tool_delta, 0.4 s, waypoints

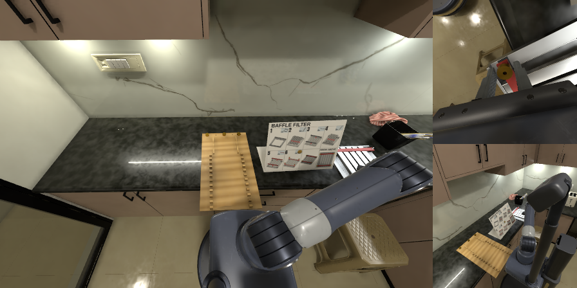R 745 733 291, 0 100 0, 15 0 99, 33. Base. Head 0 52. Camera 787, 0 78 62, 100 0 0

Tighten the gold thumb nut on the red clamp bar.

R500501499500499492467 B500500500 E498495
